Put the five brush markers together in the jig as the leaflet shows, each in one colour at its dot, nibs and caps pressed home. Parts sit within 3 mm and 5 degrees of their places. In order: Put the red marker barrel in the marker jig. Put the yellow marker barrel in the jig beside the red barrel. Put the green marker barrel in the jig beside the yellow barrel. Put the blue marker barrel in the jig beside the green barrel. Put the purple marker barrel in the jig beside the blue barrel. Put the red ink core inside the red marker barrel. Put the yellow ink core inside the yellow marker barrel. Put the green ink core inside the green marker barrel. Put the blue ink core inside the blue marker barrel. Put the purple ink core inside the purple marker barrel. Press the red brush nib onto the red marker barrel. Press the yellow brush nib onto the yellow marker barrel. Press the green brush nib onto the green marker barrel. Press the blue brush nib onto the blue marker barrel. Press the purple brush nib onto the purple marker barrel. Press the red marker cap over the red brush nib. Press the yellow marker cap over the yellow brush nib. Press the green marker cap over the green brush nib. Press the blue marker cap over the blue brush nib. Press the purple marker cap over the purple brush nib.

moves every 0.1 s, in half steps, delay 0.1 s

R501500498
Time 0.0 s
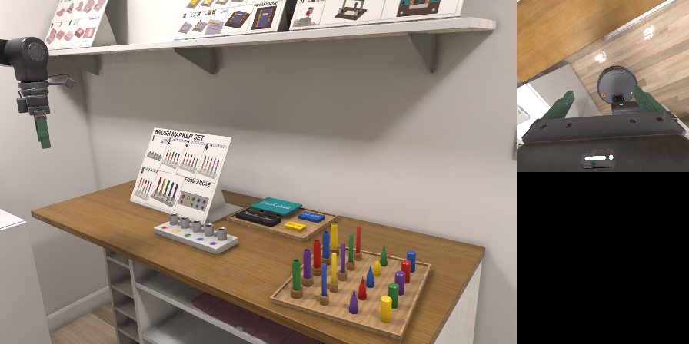C516 R352553524500600500551500414110e296471454

B501498501
B504494503
R501498498 B509488505
B513482507
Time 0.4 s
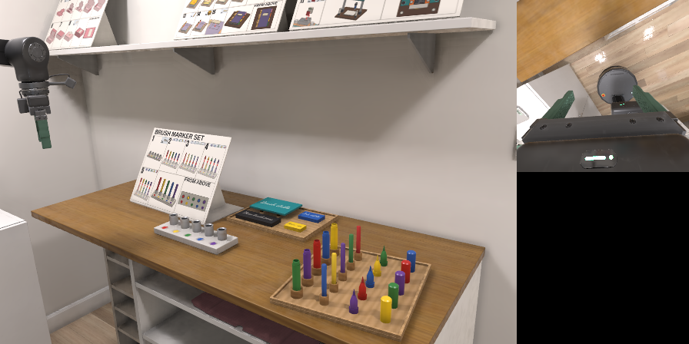C516 R353553524500600499551500414110e297471454

B517476510
B521471513
B525466515
B528461517
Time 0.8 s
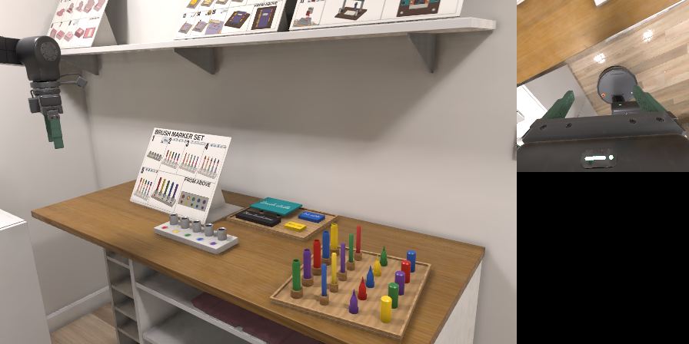C516 R363553521500600500554500416110e308471449

B531456519
B534453520
B536450521
B538448523
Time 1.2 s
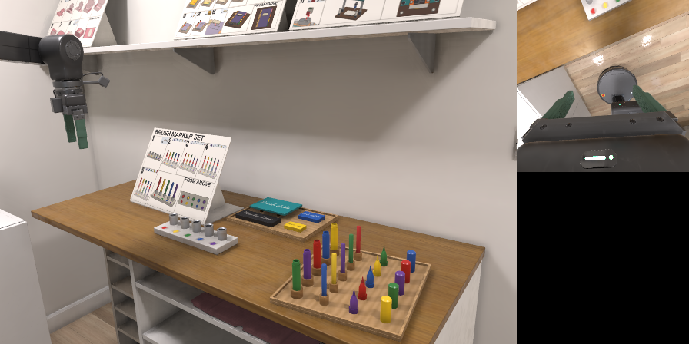C516 R380553516500600500559500419110e328471442

B540446524
B541444524
B541443525
B542443525
